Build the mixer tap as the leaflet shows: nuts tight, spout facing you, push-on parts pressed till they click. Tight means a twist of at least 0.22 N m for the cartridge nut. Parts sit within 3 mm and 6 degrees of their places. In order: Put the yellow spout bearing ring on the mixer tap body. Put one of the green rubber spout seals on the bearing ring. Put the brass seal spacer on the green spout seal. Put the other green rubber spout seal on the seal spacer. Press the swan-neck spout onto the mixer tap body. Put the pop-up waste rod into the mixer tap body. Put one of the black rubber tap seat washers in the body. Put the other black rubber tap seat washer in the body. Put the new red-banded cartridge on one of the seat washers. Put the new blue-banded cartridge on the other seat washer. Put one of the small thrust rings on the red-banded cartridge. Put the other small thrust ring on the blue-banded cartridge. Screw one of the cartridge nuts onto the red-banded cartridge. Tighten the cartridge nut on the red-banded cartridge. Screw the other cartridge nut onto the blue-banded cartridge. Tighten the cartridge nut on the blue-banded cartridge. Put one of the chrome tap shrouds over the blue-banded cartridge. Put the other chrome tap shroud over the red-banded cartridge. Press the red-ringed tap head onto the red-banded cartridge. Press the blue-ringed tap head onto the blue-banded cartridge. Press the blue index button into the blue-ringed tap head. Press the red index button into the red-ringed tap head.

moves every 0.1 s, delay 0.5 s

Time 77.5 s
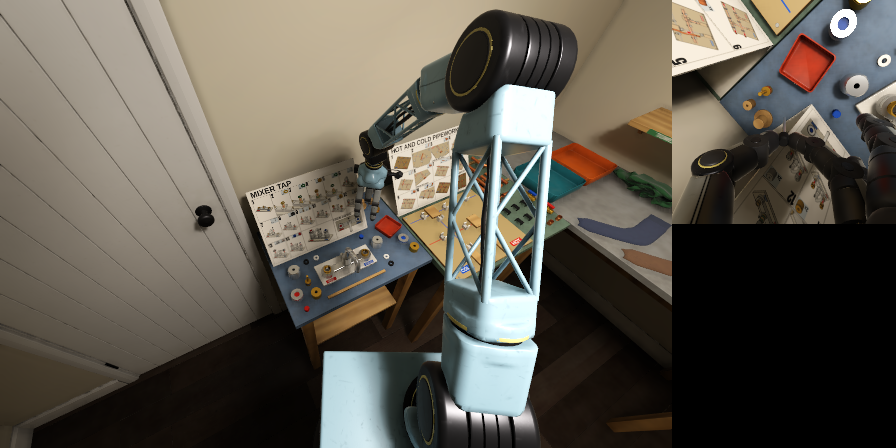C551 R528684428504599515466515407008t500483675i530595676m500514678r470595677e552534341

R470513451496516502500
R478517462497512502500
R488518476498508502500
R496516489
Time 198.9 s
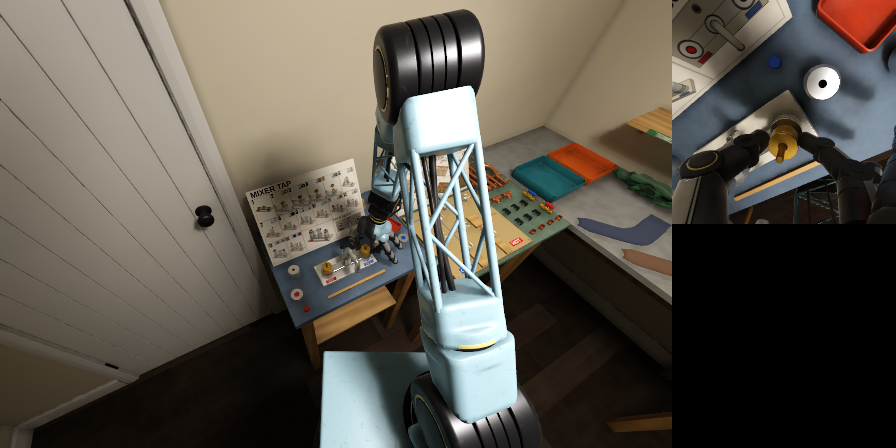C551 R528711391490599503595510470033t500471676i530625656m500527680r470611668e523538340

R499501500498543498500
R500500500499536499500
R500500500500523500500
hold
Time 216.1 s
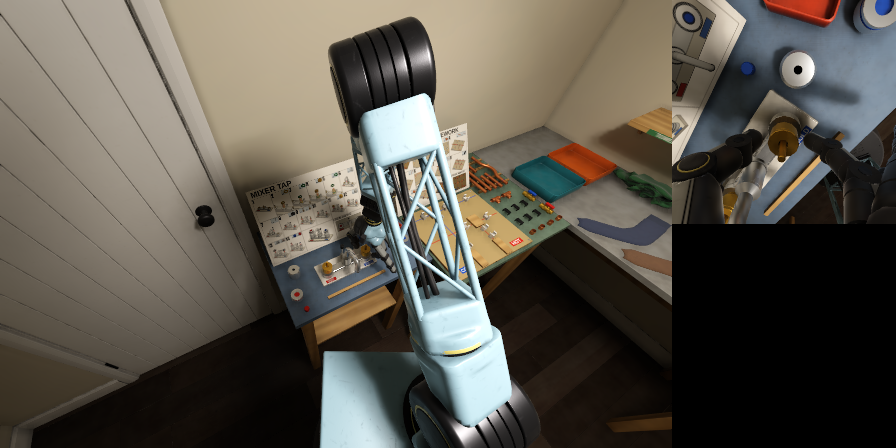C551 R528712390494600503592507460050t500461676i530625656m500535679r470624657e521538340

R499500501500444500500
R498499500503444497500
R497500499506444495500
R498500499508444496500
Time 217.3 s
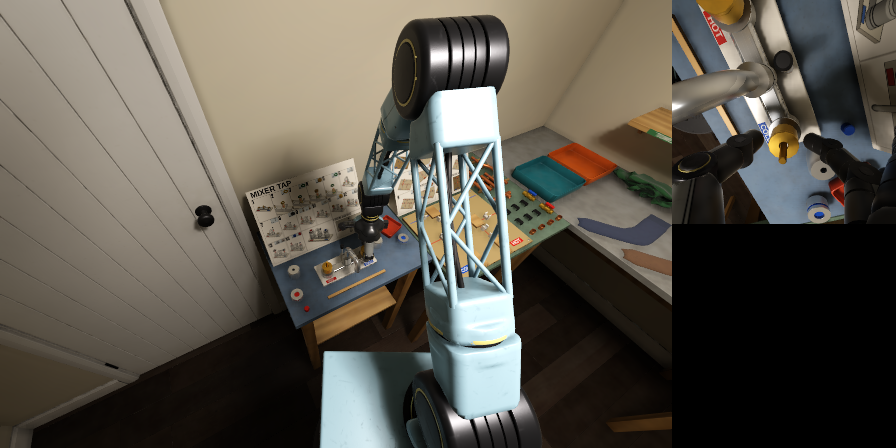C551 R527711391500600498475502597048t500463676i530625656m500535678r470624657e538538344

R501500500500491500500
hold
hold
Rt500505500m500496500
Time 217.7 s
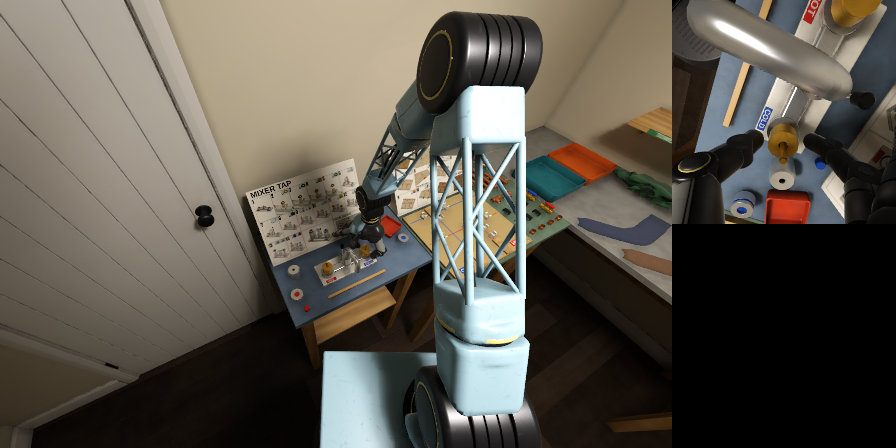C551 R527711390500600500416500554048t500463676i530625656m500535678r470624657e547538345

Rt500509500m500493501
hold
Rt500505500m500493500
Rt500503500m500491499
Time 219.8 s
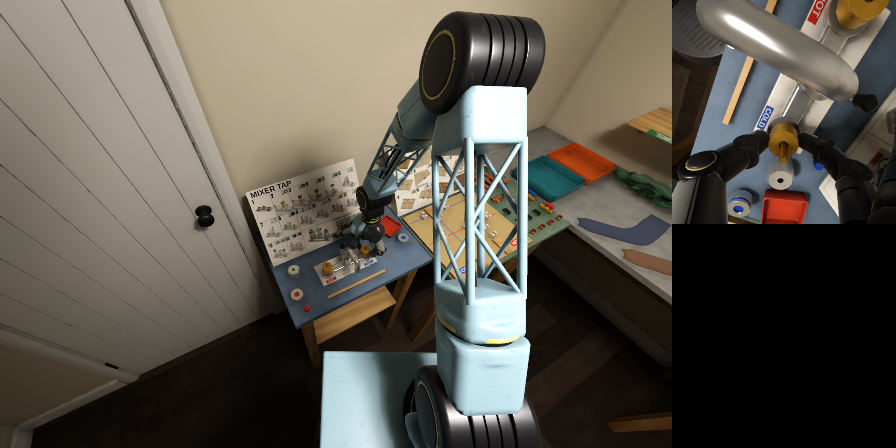C551 R527712391499600500443499582032t500471675i530625656m500526680r470624657e542537344

R502500501491556504500
R503500500493556505500
R503500499496556504500
R502500498499556501500
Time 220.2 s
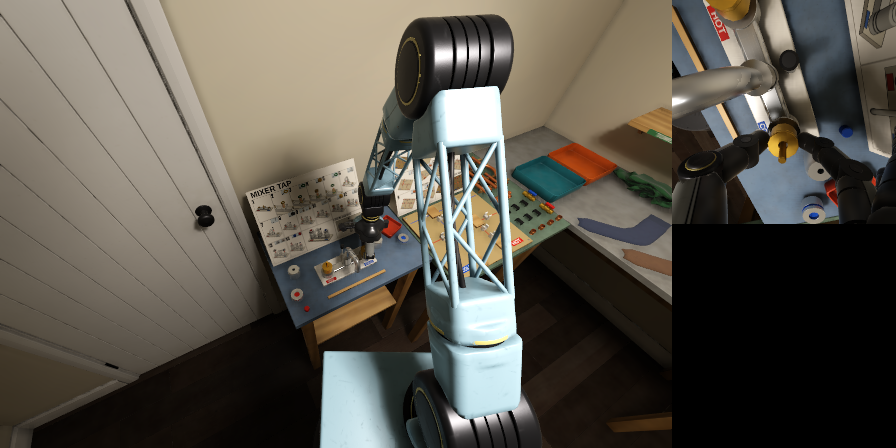C551 R527712391498600495511505599032t500471675i530625656m500526680r470624657e534539344

R500500497501554498500
R499500497500548496500
R499499498499541494500
R499499499499537494500
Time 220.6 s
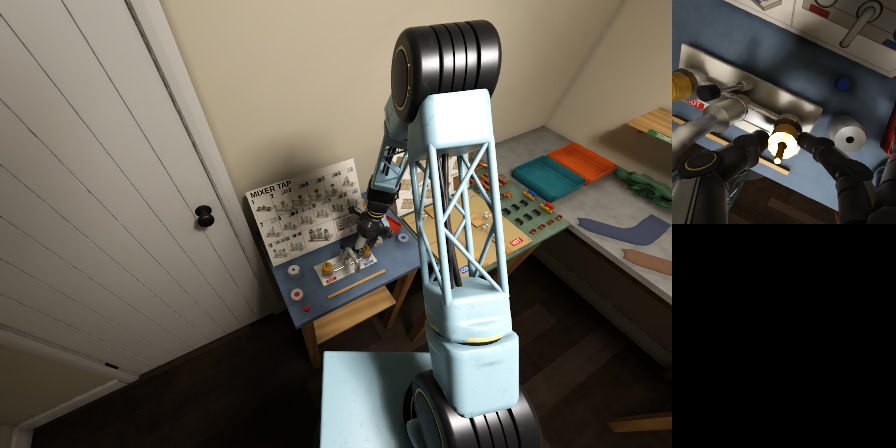C551 R528712391485598491585517550033t500470675i530625656m500526680r470624657e536540345

R499500499498537494500
R500500499497537494500
R499500499497537494500
R499500499497541496500
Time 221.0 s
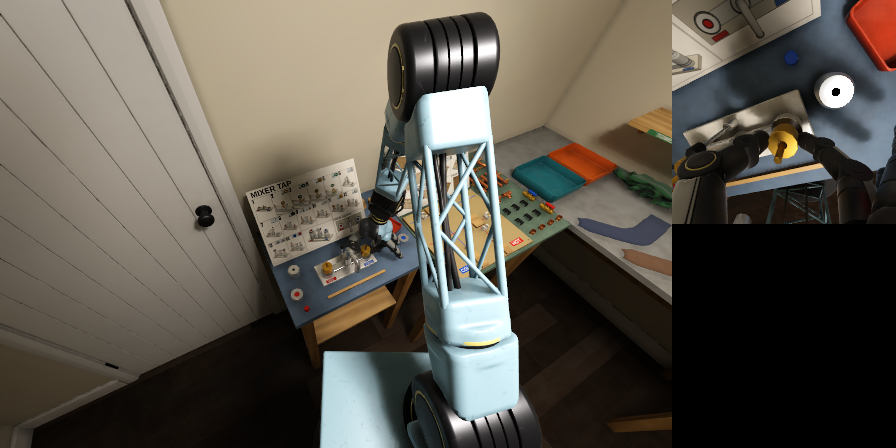C551 R528712391488599502598512483032t500471675i530625656m500527680r470624657e527538341

R500501499497546498500
R501501499498543499500
R501500499499536499500
R501500498499523499500
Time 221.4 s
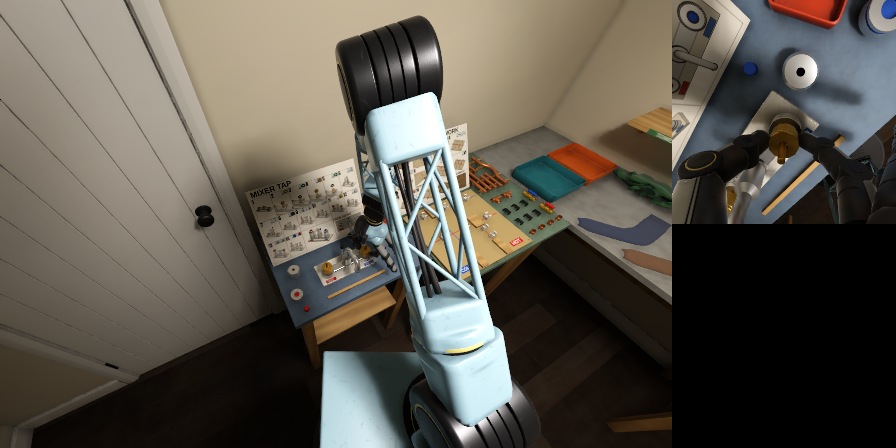C551 R528712390496600502580504440032t500472674i530625656m500527680r470624657e509541337

hold
hold
R500500498500501500500t500499502m500491498
R500500498500503500500t500500501m500496499
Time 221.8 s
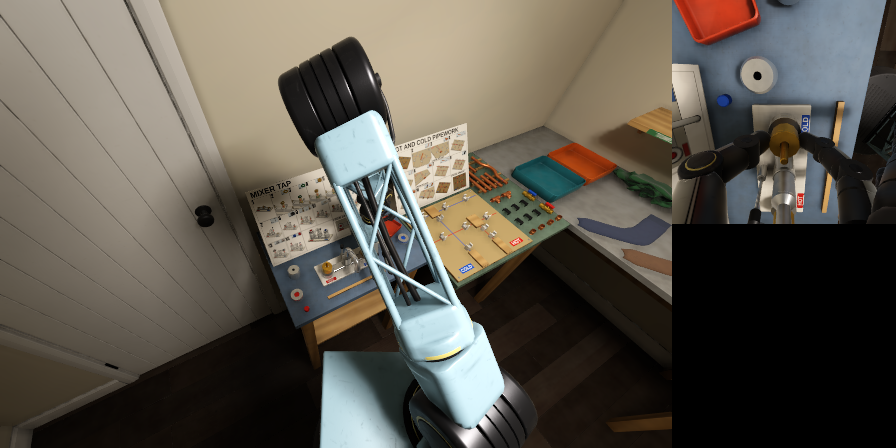C551 R528712390499600500530501405031t500472674i530625656m500527680r470624657e496546335

R500501499t500501500m500501500
R500501500500497500500t500502499
R500501500500486500500t500501499m500502500
R500501499500474500500t500500499
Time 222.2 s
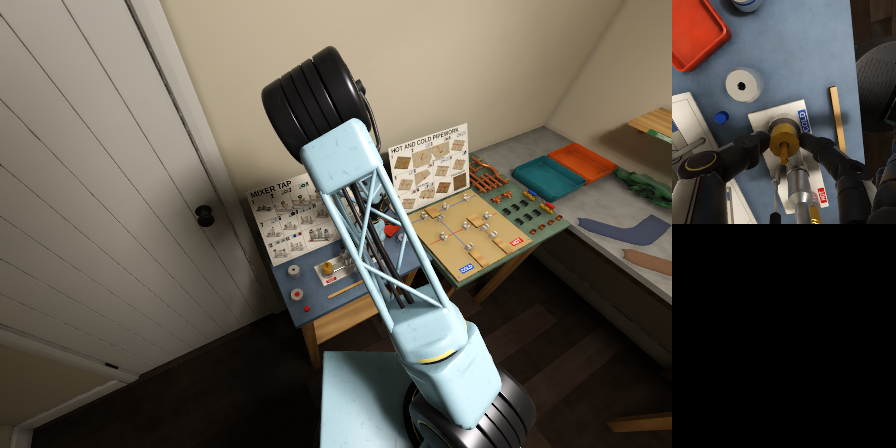C551 R528712390500600500515500401031t500472674i530625656m500527680r470624657e494547334

R501500500500463500500t500499499m500502500
R501499500501455501500t500494499m500506499
R501499500502455502500t500489500m500509498
R502500500503458504500t500490501m500506498
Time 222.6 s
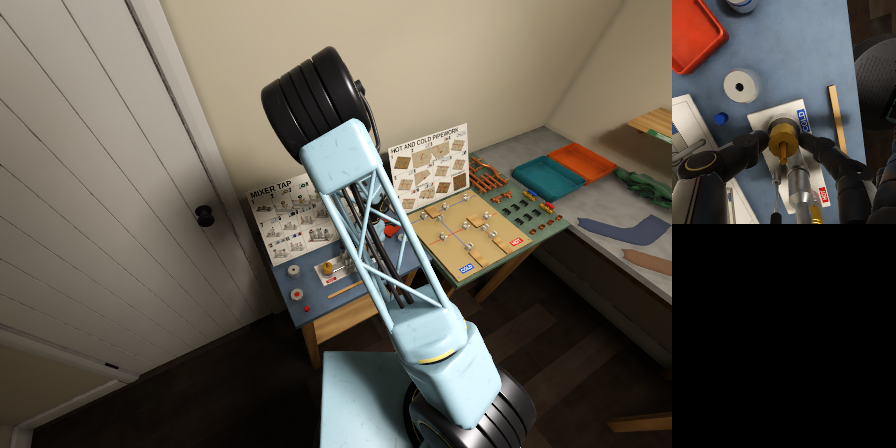C551 R528712390500600500521500402034t500470675i530625656m500528680r470625657e495546334

R501500500504461505500t500495501m500502499
R502500500503462506500t500500501
R502499500502463507500t500502501
R501500501501464508500t500503501m500499500
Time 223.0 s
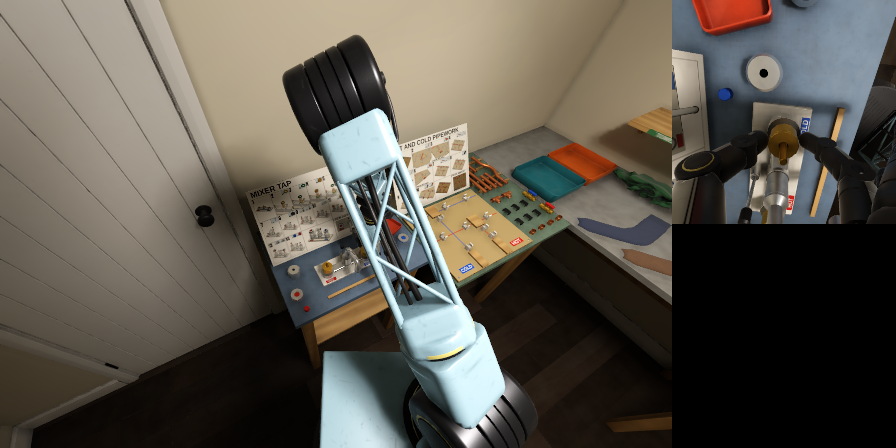C551 R528712390499600501566501425041t500467674i530625656m500532680r470625657e506542337

R501500502500459507500
R500500502499450506500t500502500
R499500502499445503500
R499500502500444500500e500507507
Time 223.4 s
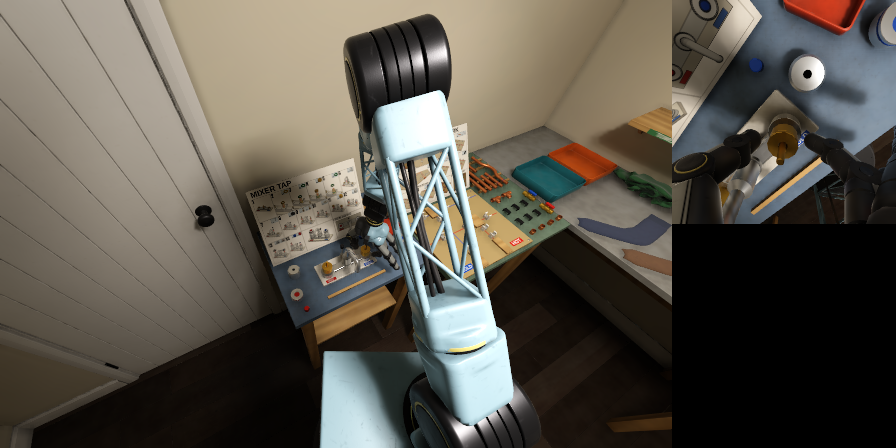C551 R528712391491600503596509473052t500460675i530625656m500536678r470625657e525538341

R499500500503444497500
R497500499506444496500
R498499498508444496500
R499499498509444497500
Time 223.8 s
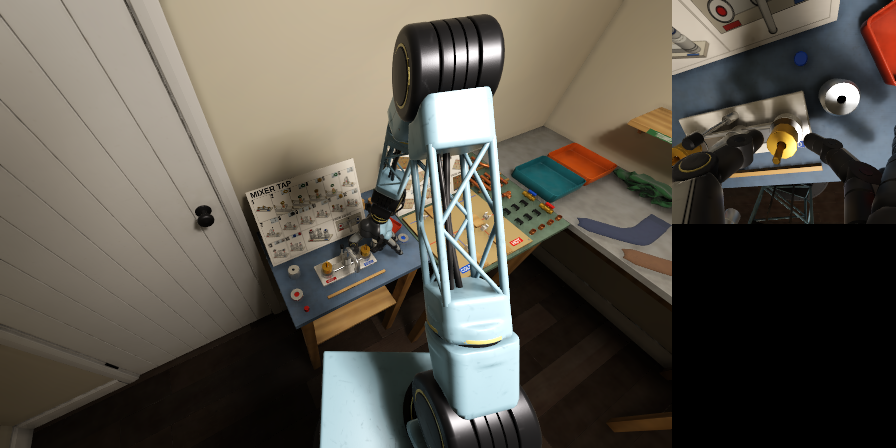C551 R528712391484598492587517546049t500463676i530625656m500535678r470625657e537540346

R499500498508444499500
R500500499506445500500
R500499500504445501500
R500499499501445501500
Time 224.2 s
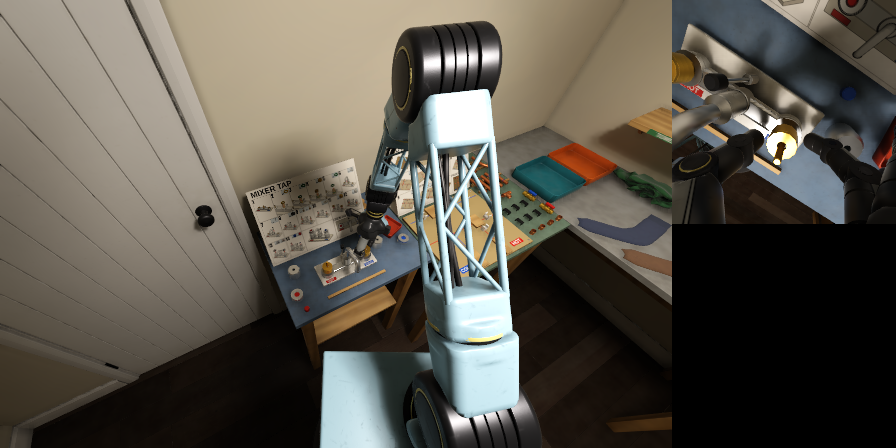C551 R527712391495599491535511593048t500463676i530625656m500535678r470625657e535540345

R500500499500451500500
R500500500500462500500
R500500500500477500500
R501500500500491500500
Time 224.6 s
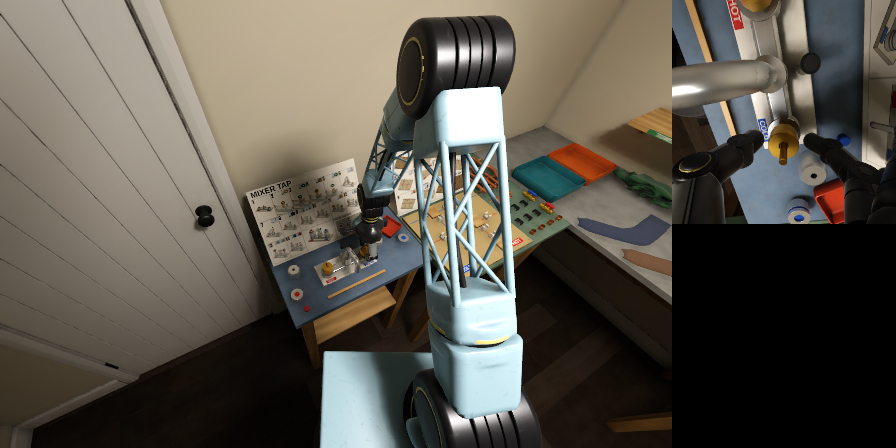C551 R527712391500600500447500585048t500463676i530625656m500535678r470625657e541538344

hold
hold
Rt500504500m500496500
Rt500508500m500493501
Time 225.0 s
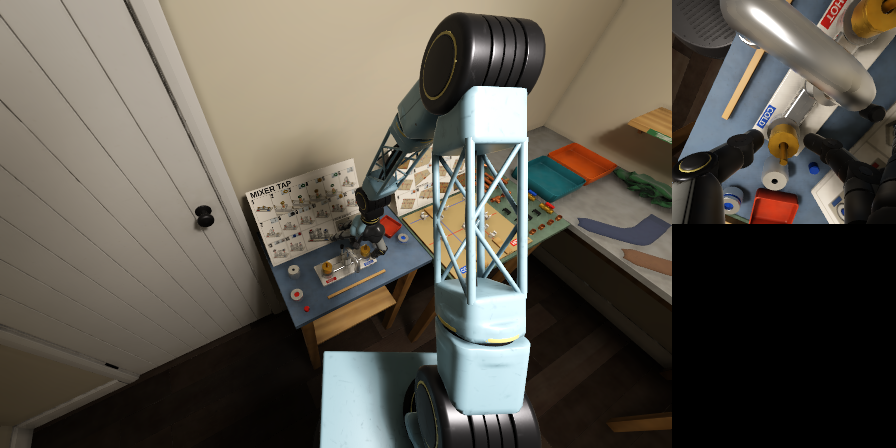C551 R527712390500600500410500543048t500463676i530625656m500535678r470625657e548538345

Rm500493501
Rm500492500
Rm500491499
Rt500504500m500490499
Rt500505499m500490498
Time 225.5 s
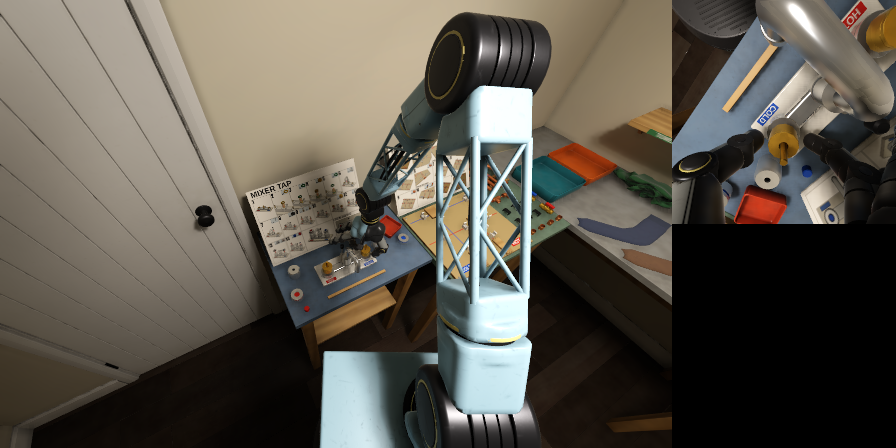C551 R527712390500600500409500542045t500465676i530625656m500533678r470625657e548538345

Rt500507499
Rt500508498
Rt500509498
Rt500509497
hold
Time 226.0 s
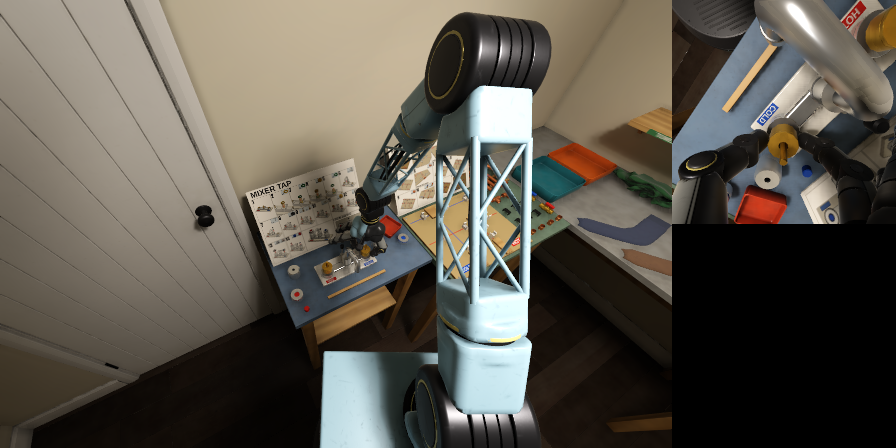C551 R527712390500600500409500542032t500470676i530625656m500526680r470625657e548538345

R500500500500502500500
R500499501500513500500
R500498501500525500500
R499498501500537500500
R500499501500546500500
R500499501499549499500
R500499502498550499500
R500499502495550499500
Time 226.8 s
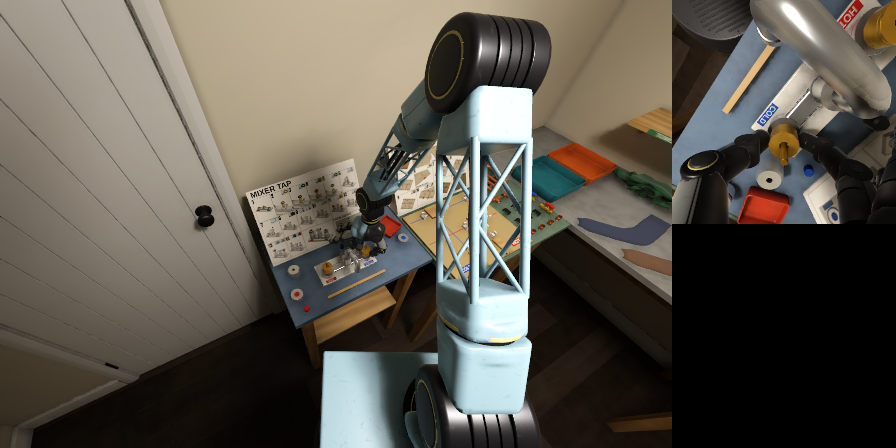C551 R527712390499600500415499552032t500471676i530625656m500526680r470625657e546538345

R501499502493550500500
R501499502492549501500
R502499501491549502500
R502499501492549504500
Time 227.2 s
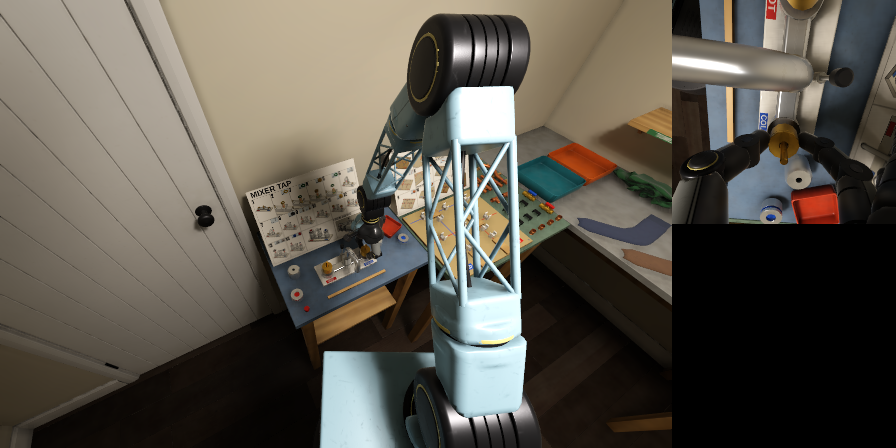C551 R527712391500600499464500593032t500471676i530625656m500526680r470625657e538538344

R503500500494548505500
R502500499496544504500t500502500
R502500499498536502500t500503499
R501501499499521501500t500505499
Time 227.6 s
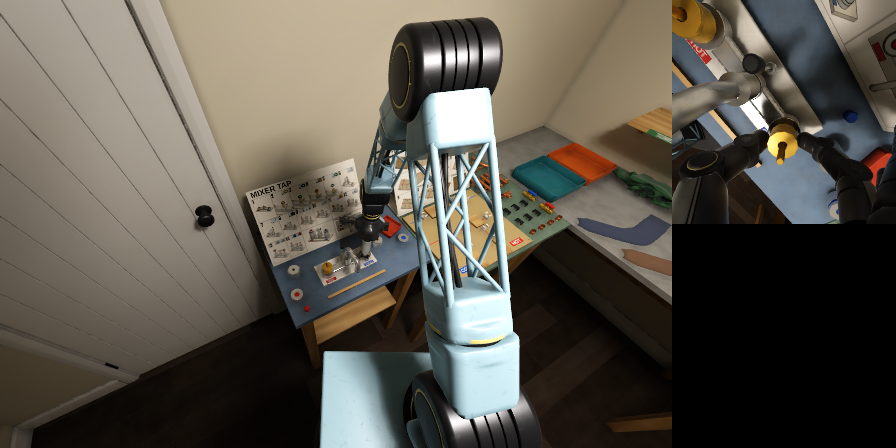C551 R527712391495599490543511590032t500470676i530625656m500526680r470625657e534540345

Rt500508497
Rt500510496
R500500499t500512495
R500500499500502501500t500504499i500499501m500492497
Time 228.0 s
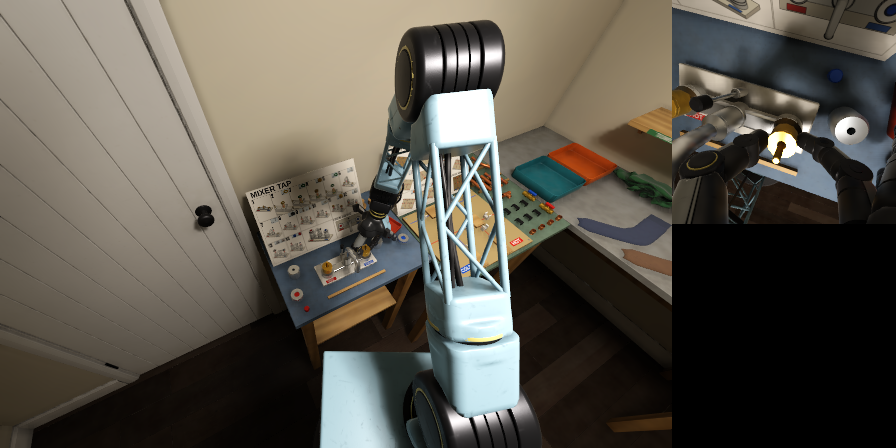C551 R528712391485598491584518551033t500469677i530625656m500526679r470625657e537540346

R500500499500511500500t500512497i500494505m500479492r500495504
R500500498500521499500t500519494i500493506m500467486r500493506
R499500498500526499500t500523492i500492506m500465485r500492506
R499500498500527498500i500492506r500492506
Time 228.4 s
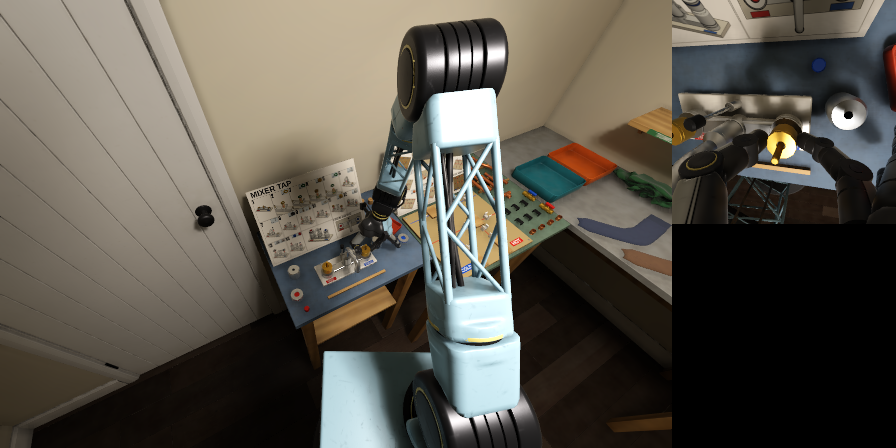C551 R528712391483598493590518540033t500469676i530625656m500525679r470625657e537540346

R499500498500527497500i500492506m500465485r500492506
R499500498500527496500i500492505r500492505
R499500498500527495500i500492505r500492505
R499500498499527495500i500492505r500492505
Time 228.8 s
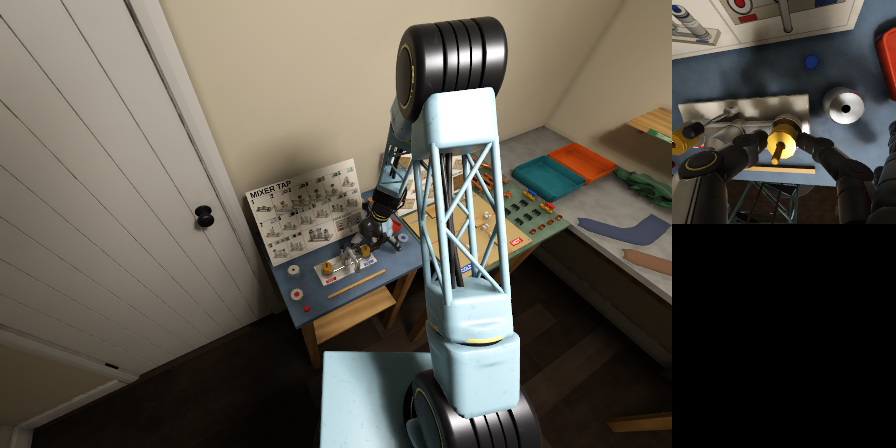C551 R528712391483599496596517522031t500470676i530620661m500525678r470619661e535539344

R498499499498527495500i500492505r500492505
R499499499497527495500i500492505r500492505
R499499499497527495500i500492504r500493504
R499499499497527496500
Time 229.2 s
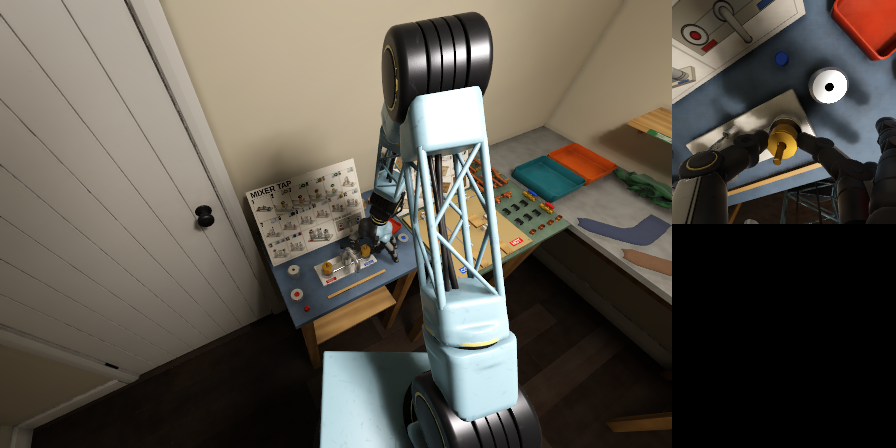C551 R528712391489599503597512479030t500471676i530608669m500525678r470608669e526538341

R499499499498527497500
R499500499498527497500t500520493i500498501m500463483
R499500499498527498500
R499499499498528499500
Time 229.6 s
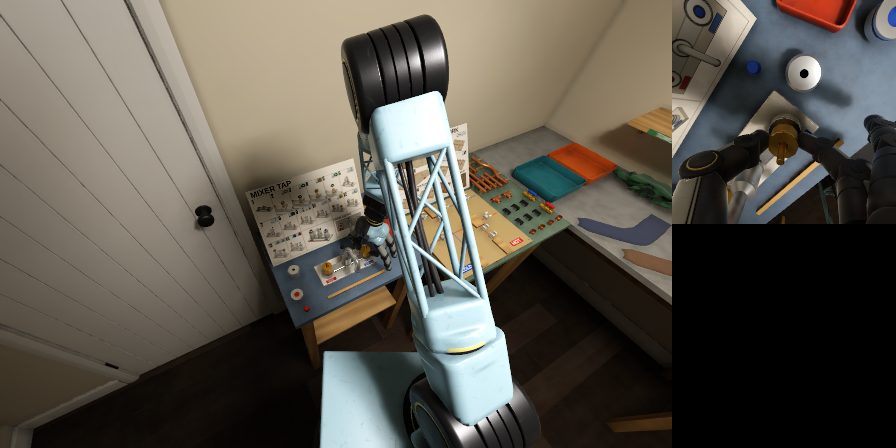C551 R528712391495600503585506447030t500471675i530600674m500525679r470600674e512540338

R499499499499528500500
R499499498499526500500
R499499499499517500500
hold
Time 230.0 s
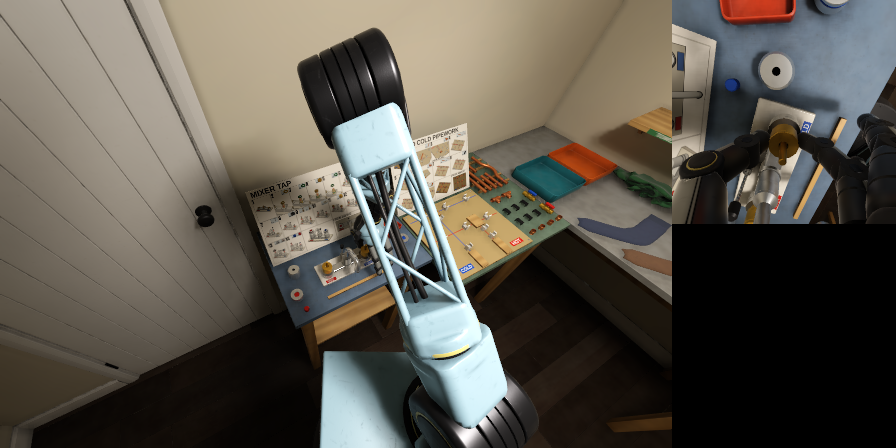C551 R528712390500600501555501416030t500472675i530595676m500525679r470597676e501544336

hold
Rt500515495m500472488
Rt500505499m500490497
Rt500499500m500501500
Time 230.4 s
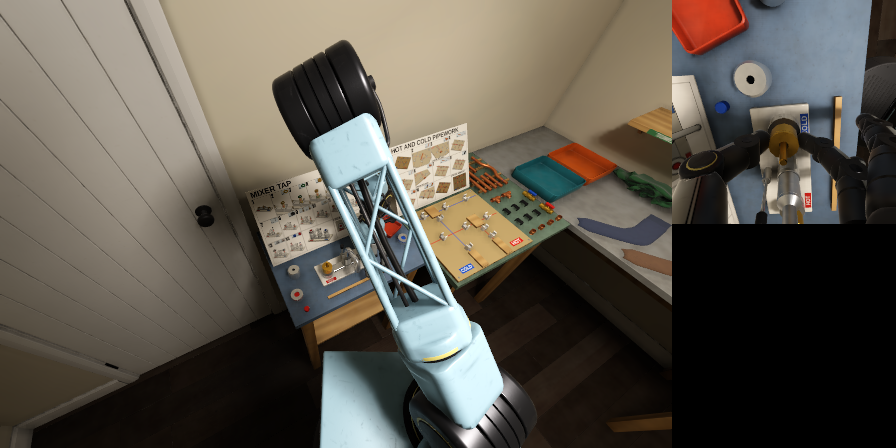C551 R528712390500600500525501403030t500472675i530595676m500525679r470597676e496546335

R499498500
Rm500501500
R500496499t500500499
R500485499t500497500m500502500
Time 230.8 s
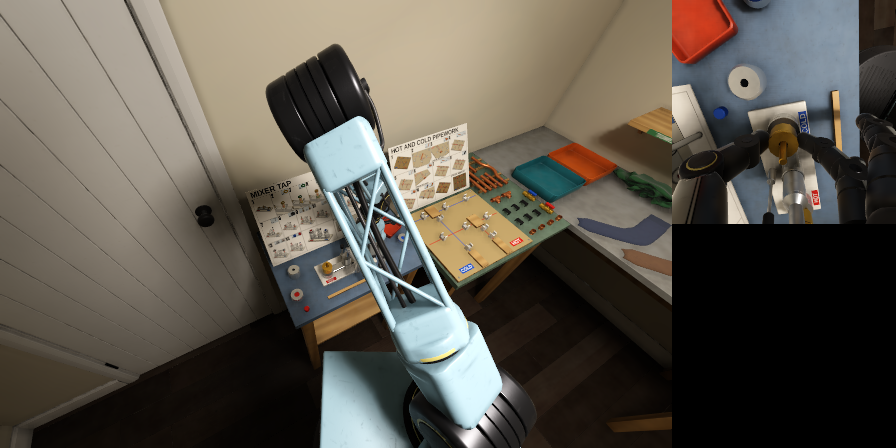C551 R528712390500600500523500403030t500471675i530595676m500525679r470597676e495547335

R501473501500498500500t500493500i500510495m500507499r500509495
R508470510499491499500t500489500i500517491m500510499r500516490
R517477520498483499500t500488500i500519489m500511499r500516490
R526493532496473498500t500493500i500516489r500516489
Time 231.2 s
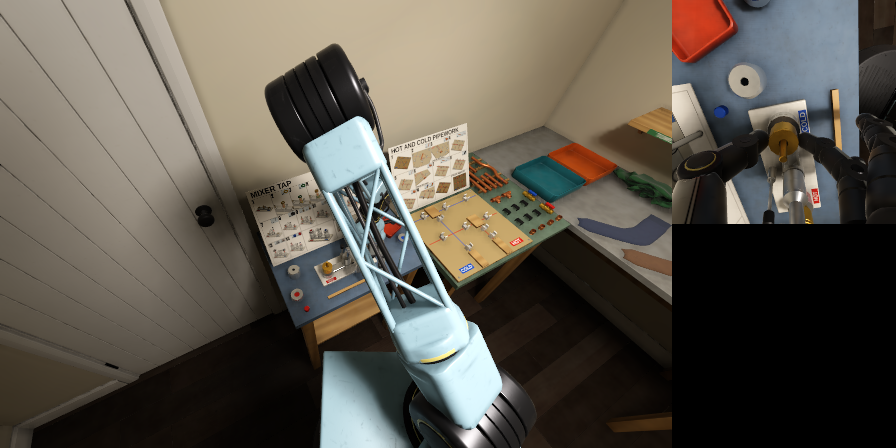C551 R527711390500600500523500403034t500469675i530595676m500527680r470597676e495546334

R531508536496468498500i500511491m500503500r500512491
R526521529497474498500t500500501i500509492m500501500r500509493
R516525517498484499500t500501501r500505495e507523526
R507517507500493499500i500504497r500503497
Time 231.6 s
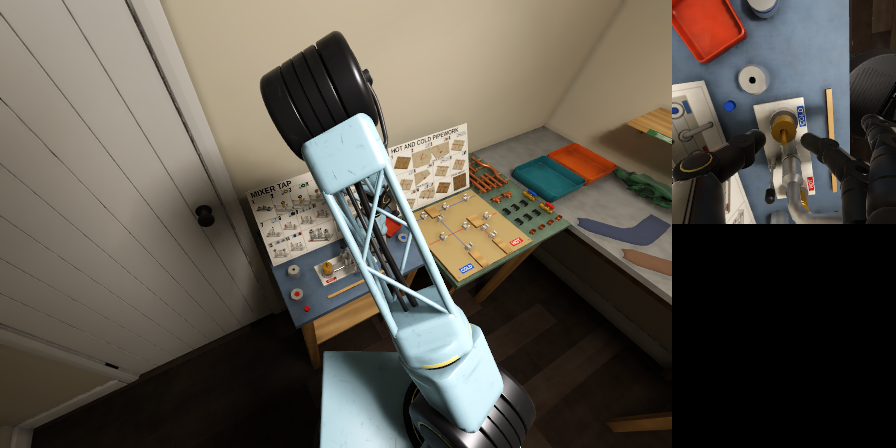C551 R529701393500600499531499405050t500462675i530607670m500535679r470608670e497541331

Rt500501500
R500500500501500500500
R500499499
R500501500
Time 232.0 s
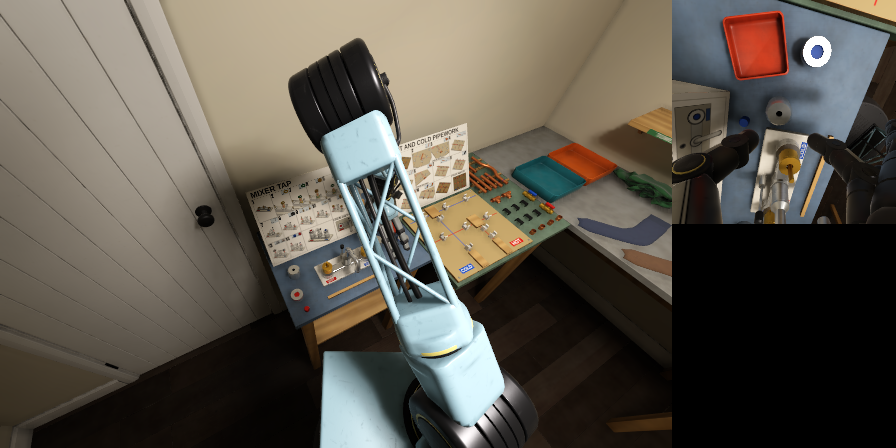C551 R540707405504600494566493425059t500457676i530623658m500540678r470623658e502550343

R499509500
R499517500
R500521501
R501519501
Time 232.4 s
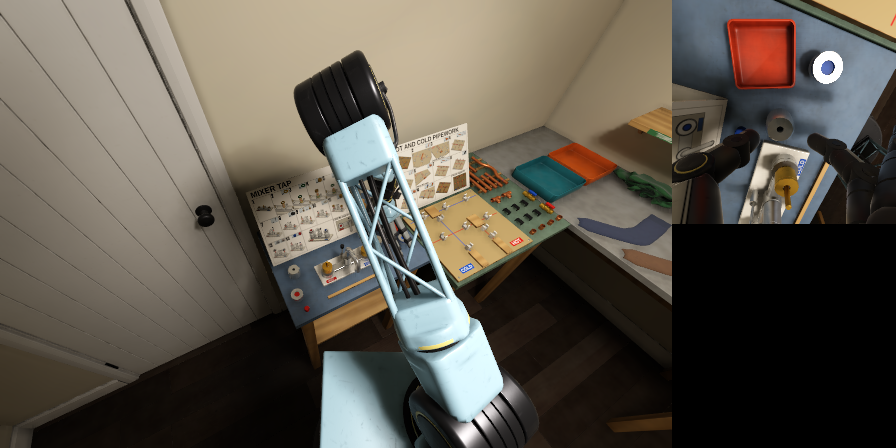C551 R541708406505600495567493426058t500458676i530625657m500540678r470624657e503551344

R500515500
R499511500
R500507499
hold
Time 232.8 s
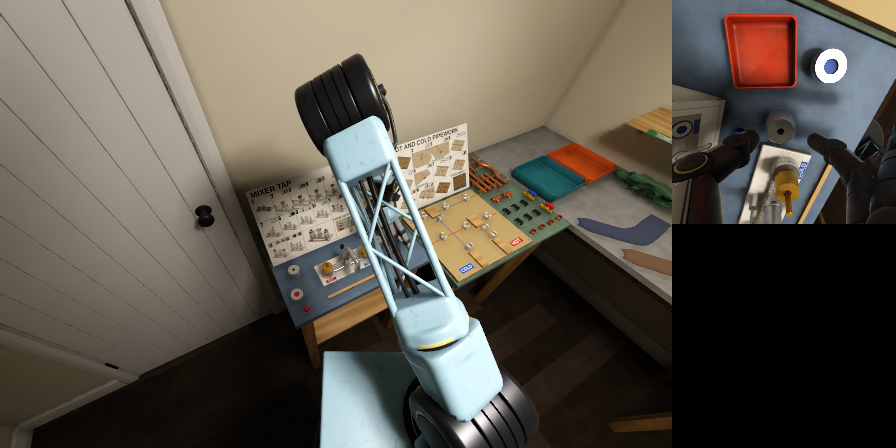C551 R541713406505600495567493426058t500458676i530625657m500540678r470624657e503555347

hold
R500499500
hold
hold
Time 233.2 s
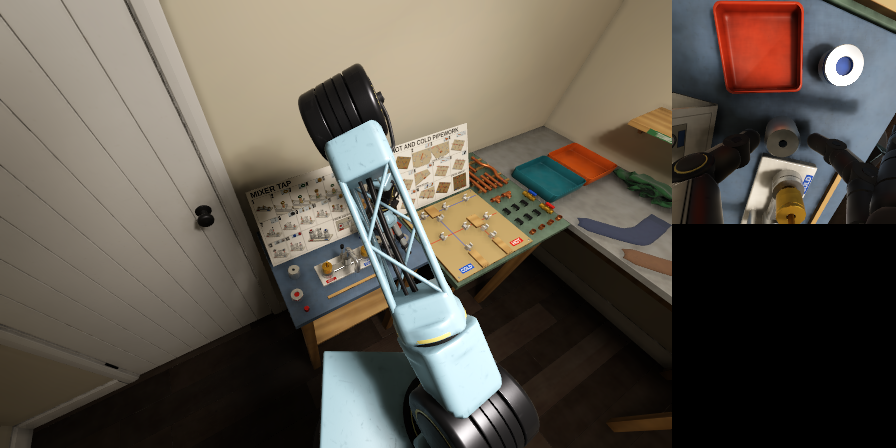C551 R541719406505600495567493426058t500458676i530625657m500540678r470624657e503558349

R500500500t500504500m500496500
R500501500t500505500m500494500
Rt500505500
Rt500505500m500494500
Rt500505500m500494500
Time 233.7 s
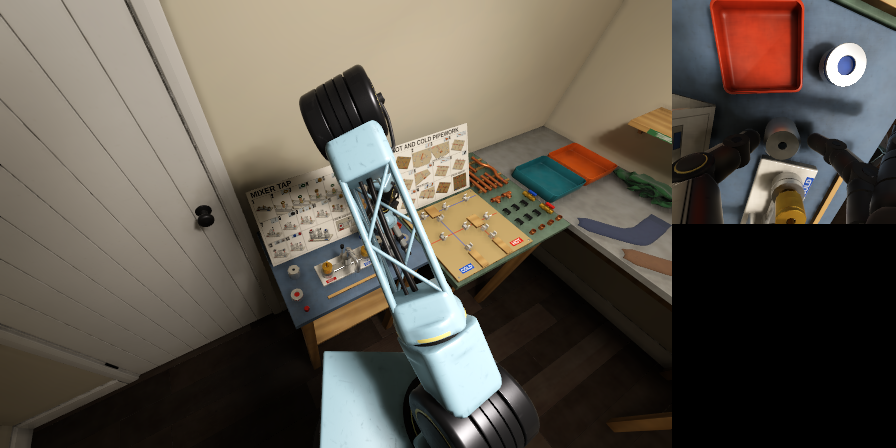C551 R541719406505600495567493426058t500458676i530625657m500540678r470624657e503558349

Rt500505500m500494500
Rt500505500m500494500
Rt500504499m500494498
Rt500511497i500497503m500483495r500496504
Rt500518494i500493506m500473490r500493506
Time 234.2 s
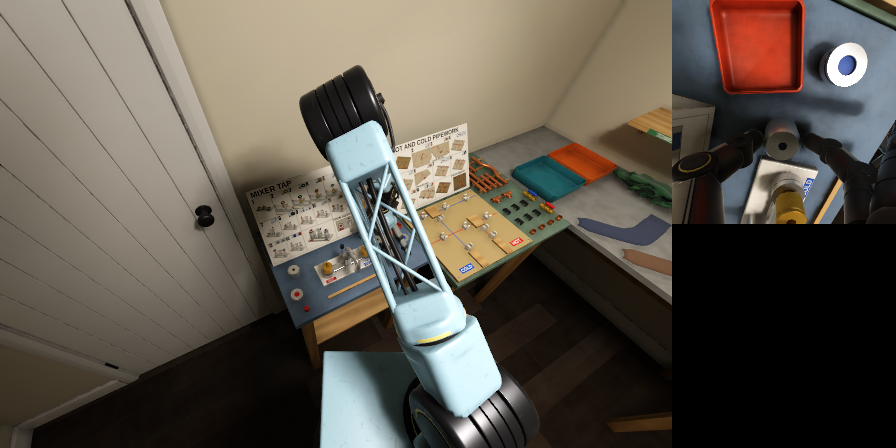C551 R541720406505600495567493426045t500464676i530625657m500532678r470624657e503558350

Rt500520493i500491508m500471488r500493506
R500498500t500521493i500492506m500470488r500492506
R498486497500498500500t500520494i500492506r500492506
R494472492500495500500i500494504r500492505
R487458486500490500500i500498501r500492505
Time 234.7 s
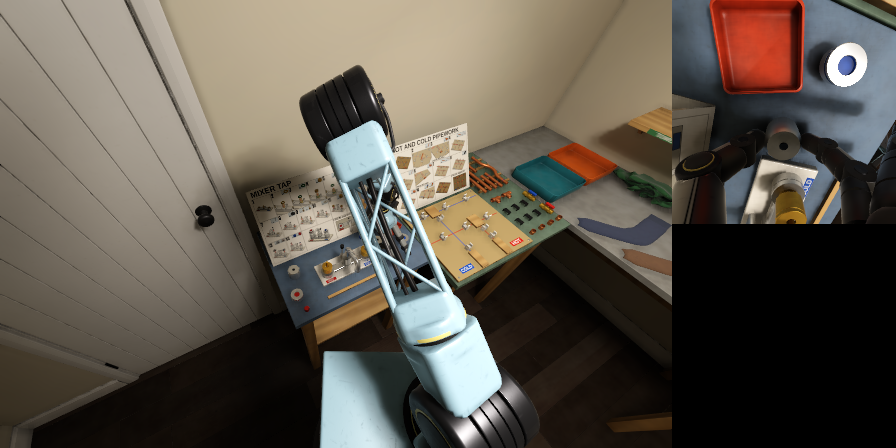C551 R541720406505600495567493426038t500467676i530623659m500529678r470623659e503558350

R481453480500485500500r500492505
R480458477500483500500i500503498r500492505
R481470475499484500500r500492505
R483485478499486500500i500504497r500493504
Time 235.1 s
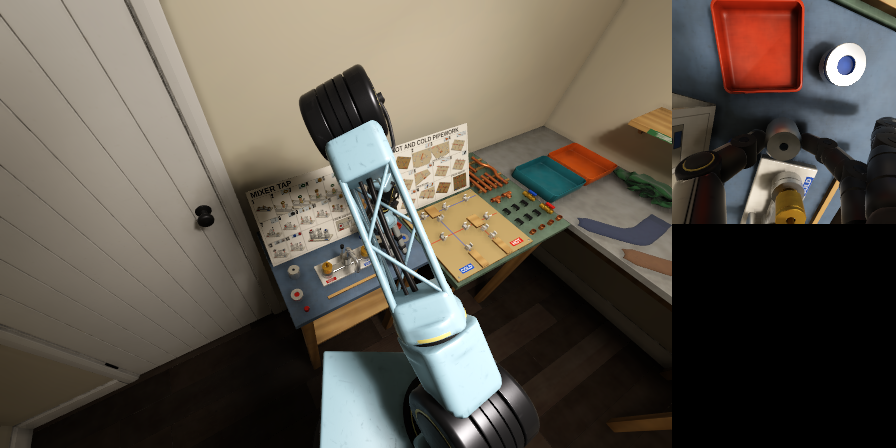C551 R541716405505600495569493428037t500468676i530609669m500528678r470613666e503553346

R486497482499488500500
R490505488499492500500
R494509493499495500500
R498511497
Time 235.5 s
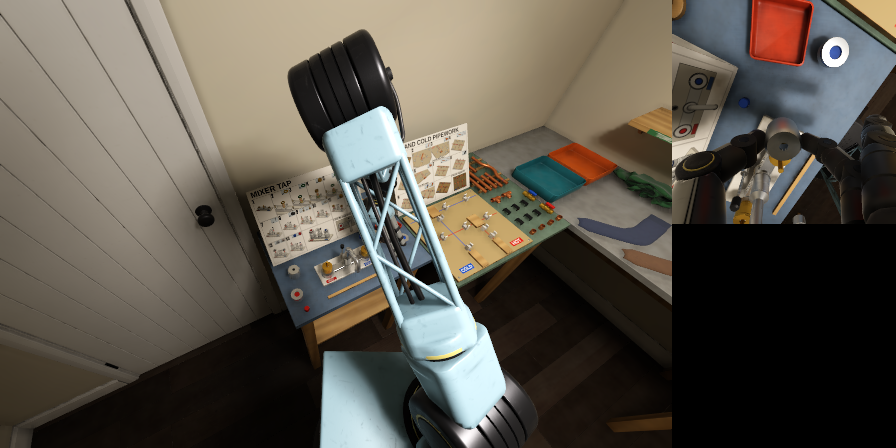C551 R533699397505600497582494443037t500468676i530604673m500528678r470603672e502538331

R500511499
R501507499
hold
hold
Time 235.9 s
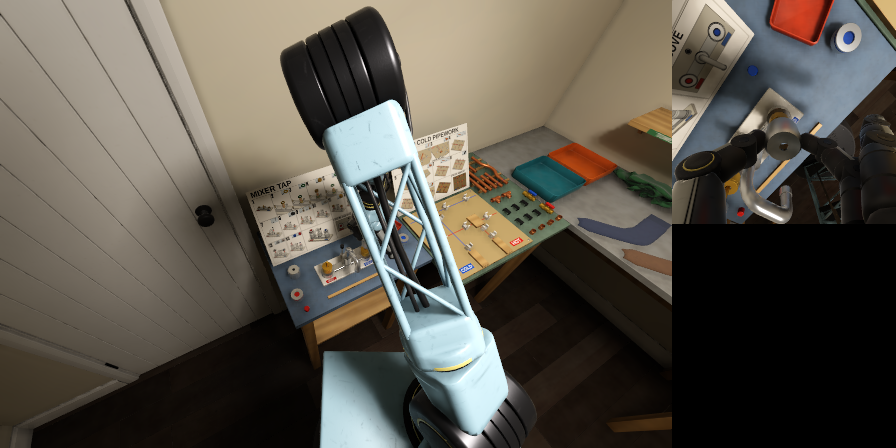C551 R528698390506600497590493457037t500468676i530602674m500528678r470598676e502536327

R500500500
hold
R500502501
R500504502
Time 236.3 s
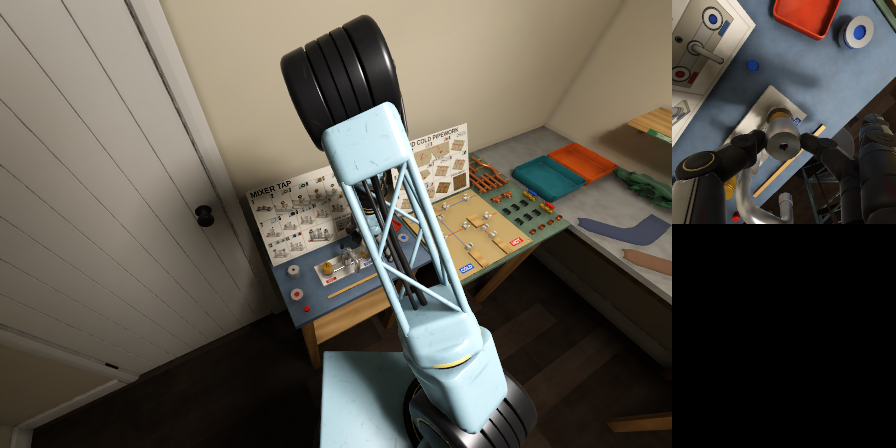C551 R528702390506600497590493457037t500468676i530602674m500528678r470597676e502538329

R500506502
R500507501
R501509500
R501511499
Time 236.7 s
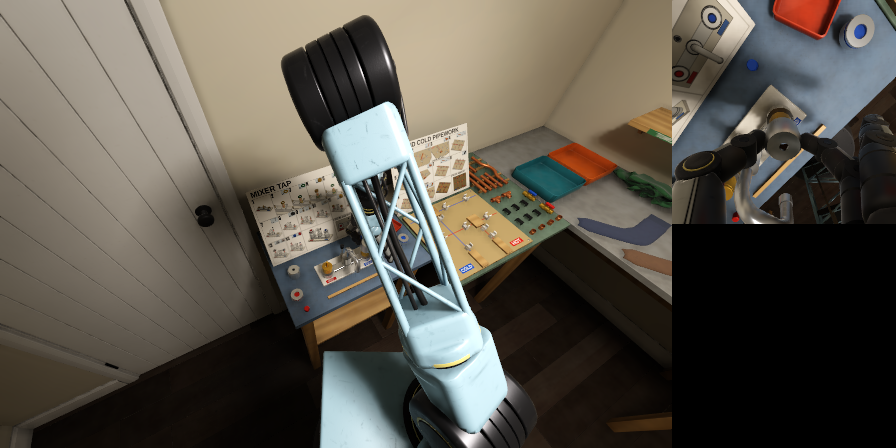C551 R528702390506600497590493457037t500468676i530602674m500528678r470597676e502538330

R500508500
R500504500501500500500
hold
hold
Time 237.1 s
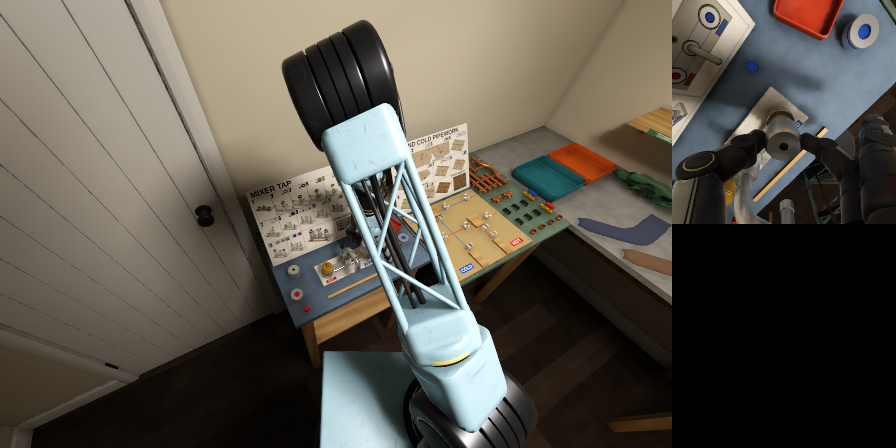C551 R528705391506600496590493457037t500468676i530602674m500528678r470597676e501540332

R500505500
R500511500
R500512500
R500508501
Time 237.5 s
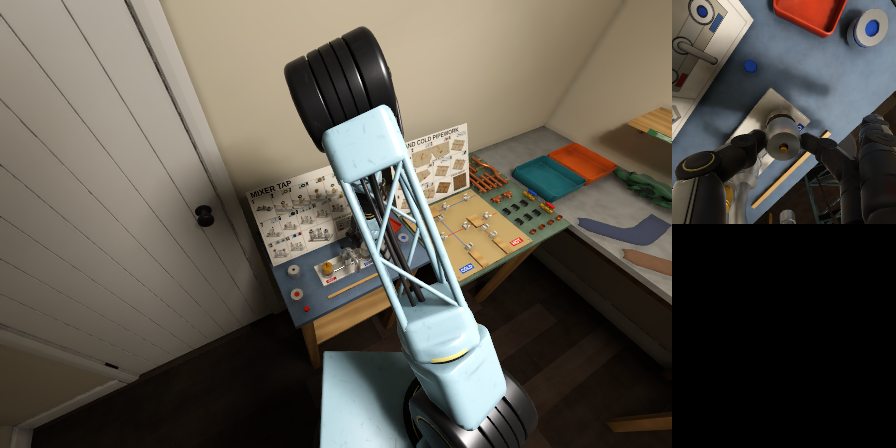C551 R528708391506600497590493457037t500468676i530602674m500528678r470597676e502541333

R500503501
hold
hold
Rt500510497i500503498m500484495
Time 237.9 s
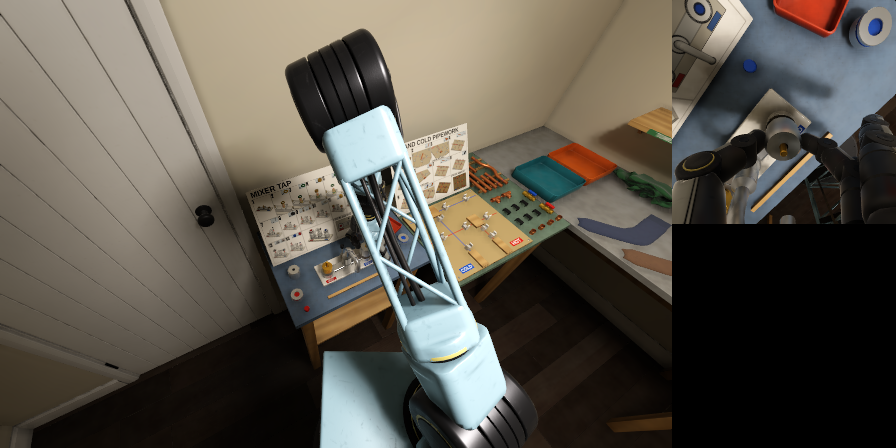C551 R528711390506600497590493458037t500468676i530602674m500528678r470597676e501544336

R500500500t500499500i500501500m500499500
Rm500501500
R500499500i500501499
Rt500499500
